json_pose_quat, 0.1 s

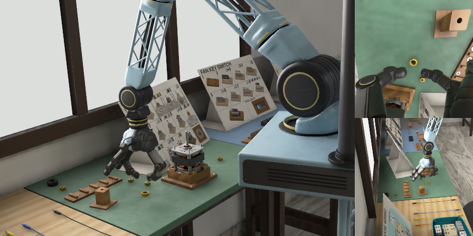R 614 -100 861, -1 0 -100, 100 -10 -1, 32, tips 0 -29 158, 30 125 157, 0 26 160, -30 124 157. Base. Camera -184 1257 1524, 42 -86 -29, -90 -42 -6
{"arm": {"position": [0.614, -0.100, 0.861], "rotation": [0.003, -0.741, -0.671, 0.003], "gripper": 0.032, "thumb": [0.000, -0.029, 0.158], "index": [0.030, 0.125, 0.157], "middle": [0.000, 0.026, 0.160], "ring": [-0.030, 0.124, 0.157]}, "base": [0.000, 0.000, 0.000]}

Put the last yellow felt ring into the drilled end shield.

{"arm": {"position": [0.614, -0.100, 0.850], "rotation": [0.000, -0.742, -0.671, 0.001], "thumb": [0.000, -0.028, 0.158], "index": [0.030, 0.124, 0.157], "ring": [-0.030, 0.125, 0.157]}}
